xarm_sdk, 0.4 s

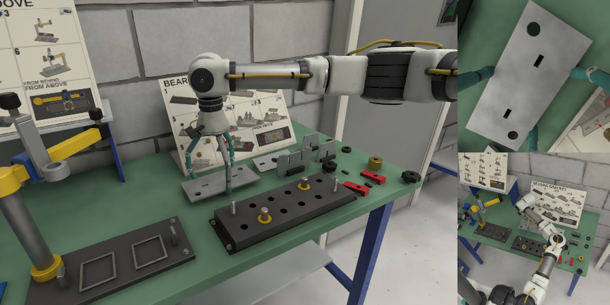R 697 11 838, 0 0 -100, 100 -2 0, 112, tips 0 -67 199, 53 29 199, -52 29 200. Base. Camera 142 244 1225, 80 -39 -46, -47 -88 -6
arm.set_servo_cartesian([696.6, 11.4, 838.1, -179.9, 0.1, 88.6])
arm.set_gripper_position(544)
arm.move_thumb(0.0, -66.8, 199.4)
arm.move_index(52.7, 29.5, 199.4)
arm.move_middle(-52.4, 29.1, 199.9)
base.move(0.0, 0.0, 0.0)

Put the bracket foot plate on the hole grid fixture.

arm.set_servo_cartesian([696.9, 10.9, 856.9, -180.0, 0.0, 88.6])
arm.set_gripper_position(472)
arm.move_thumb(0.0, -42.6, 199.4)
arm.move_index(41.6, 10.5, 198.2)
arm.move_middle(-41.5, 10.3, 198.7)
base.move(0.2, 0.0, 0.0)
